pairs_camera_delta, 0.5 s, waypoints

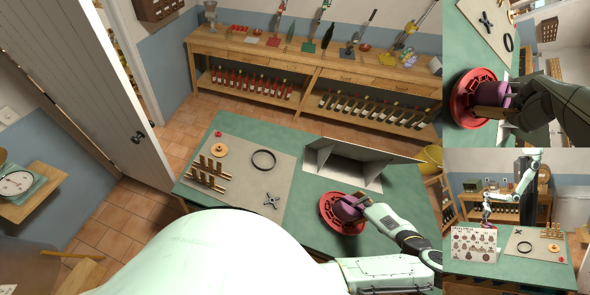R 611 268 689, 57 15 81, -50 -72 48, 3, tips 20 44 149, 32 66 151, 9 67 150, -13 51 67. Base. Camera 895, 0 -60 -80

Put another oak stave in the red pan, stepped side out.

position x=+0 y=+7 z=+10 grip=-3 thumb thumb_x=+4 thumb_y=+25 thumb_z=-10 index index_x=-3 index_y=-14 index_z=-6 middle middle_x=-1 middle_y=-12 middle_z=-6 ring ring_x=+0 ring_y=-1 ring_z=+1 | base forward=+0 left=+0 turn_left=+0.0
